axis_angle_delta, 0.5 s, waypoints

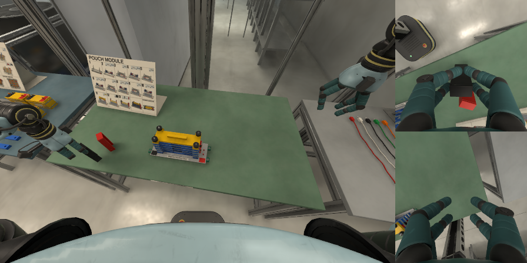R 450 -441 314, 0 0 -100, -53 -85 0, 33, tips 19 -25 131, 19 25 131, -19 25 131, -19 -24 131. L 369 493 135, 0 1 -100, 54 84 1, 1, tips 19 12 127, 19 -6 125, -19 -26 131, -19 26 131. Base. Head 0 54. Camera 126 0 620, 58 0 -81, 0 -100 0

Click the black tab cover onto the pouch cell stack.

right gripper: 3.3; thumb: 0.0 0.0 0.0; index: 0.0 0.0 0.0; middle: 0.0 0.0 0.0; ring: 0.0 0.0 0.0
left position: 0.4 -7.9 0.2; rotation: -0.03 0.00 -1.00 20.5; gripper: 0.0; thumb: 0.0 -0.1 -0.1; index: 0.0 0.1 -0.1; middle: 0.0 2.5 -0.9; ring: 0.0 -2.5 -0.9
base: 0.0 0.0 0.0
